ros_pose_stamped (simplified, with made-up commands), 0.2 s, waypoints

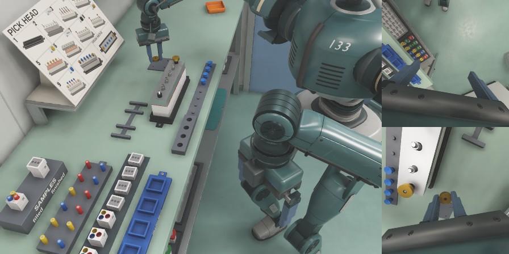R 336 -539 108, 1 -1 -100, 98 -20 1, 26. L 466 229 265, 0 0 -100, 0 100 0, 110. Base. Camera 745 491 822, -33 -63 -70, -86 51 -6
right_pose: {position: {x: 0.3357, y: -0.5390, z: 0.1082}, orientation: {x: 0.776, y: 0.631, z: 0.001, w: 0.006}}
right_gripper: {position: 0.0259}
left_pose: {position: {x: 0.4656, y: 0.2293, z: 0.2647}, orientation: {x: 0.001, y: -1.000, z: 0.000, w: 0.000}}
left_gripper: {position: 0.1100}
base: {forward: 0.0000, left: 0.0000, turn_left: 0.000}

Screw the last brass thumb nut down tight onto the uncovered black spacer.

right_pose: {position: {x: 0.3546, y: -0.4960, z: 0.1212}, orientation: {x: 0.718, y: 0.696, z: -0.001, w: 0.002}}
right_gripper: {position: 0.0153}
left_pose: {position: {x: 0.4655, y: 0.2294, z: 0.2646}, orientation: {x: 0.001, y: -1.000, z: 0.000, w: 0.000}}
base: {forward: -0.0001, left: -0.0001, turn_left: 0.000}
